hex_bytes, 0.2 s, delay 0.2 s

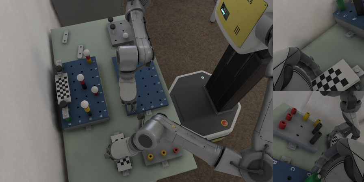R -22 887 397, -1 100 1, 1 1 -100, 19, tips 15 32 134, 26 67 136, 7 66 136, -11 46 63. L -66 913 191, -1 100 0, 96 0 26, 51, tips 13 -16 134, 25 -83 136, 7 -83 136, -11 -45 64. Base. Camera 946, 0 89 46, 100 0 0

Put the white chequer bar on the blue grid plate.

7D36E36937FF7FB7F3ABE80080080080080080080080E7FF8017FC8269168566D9800800800A7F800800800800800800800800800800800800800800800
